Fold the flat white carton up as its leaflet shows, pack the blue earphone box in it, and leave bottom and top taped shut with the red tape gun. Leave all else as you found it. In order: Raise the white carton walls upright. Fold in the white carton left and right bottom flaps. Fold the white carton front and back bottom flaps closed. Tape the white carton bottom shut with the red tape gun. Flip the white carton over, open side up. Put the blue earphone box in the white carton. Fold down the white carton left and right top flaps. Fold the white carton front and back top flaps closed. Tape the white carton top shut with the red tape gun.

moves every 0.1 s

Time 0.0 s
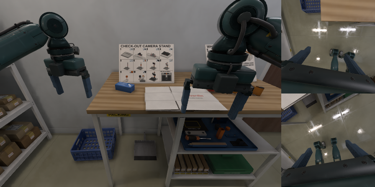C529 R545553312500600501598500480110e602531280 L437554342501600499598499480110e389532296 E512529

hold
R500498500 L500498500
R500494500e500494500 L500494500e500494500
R500488500e500487500 L500488500e500487500
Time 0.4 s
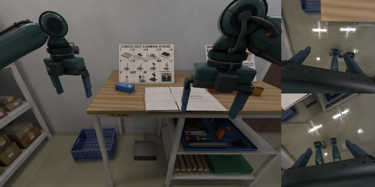C529 R545553312500600501598500480110e602531280 L437554342501600499598499480110e389533296 E512529

R500482500e500482500 L500483500e500482500
R500478500e499479500 L500478500e501480500
R500478500e499480500 L500478500e501481501
R500479500e499481500 L500478500e501481501
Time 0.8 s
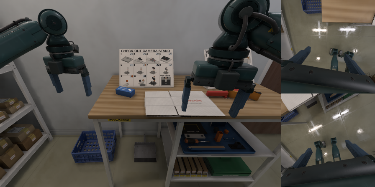C529 R545551312500600501598500480110e602531280 L437553342501600499598499480110e389533296 E512529

R500481500e500482500 L500481500e500481500
R500482500e500482500 L500482500e500482500
R500482500e500482500 L500482500e500482500
R500483500e500483500 L500483500e500483500
